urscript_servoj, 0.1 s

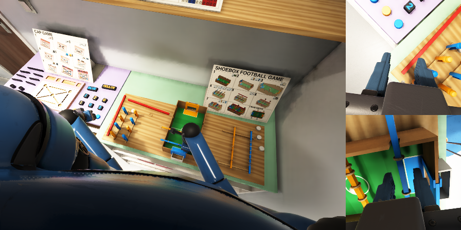R joints -40 1 95 0 -95 131, 359 15 73, 0 0 -100, -100 2 0, 32. L joints 58 -7 119 11 -84 -20, 328 538 196, 40 30 -87, 60 -80 0, 40. Torso joints 802. Base. Camera 93 18 909, 46 13 -88, 28 -96 0
servoj([-0.6925, 0.0150, 1.6500, 0.0001, -1.6667, 2.2786]) # right
rq_move(169) # right
servoj([1.0158, -0.1208, 2.0853, 0.1866, -1.4734, -0.3450]) # left
rq_move(146) # left
set_torso([0.802])
set_base([0.000, 0.000, 0.0000])

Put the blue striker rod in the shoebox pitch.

servoj([-0.6900, 0.0141, 1.6752, 0.0000, -1.6911, 2.2674]) # right
set_base([0.000, 0.000, 0.0002])
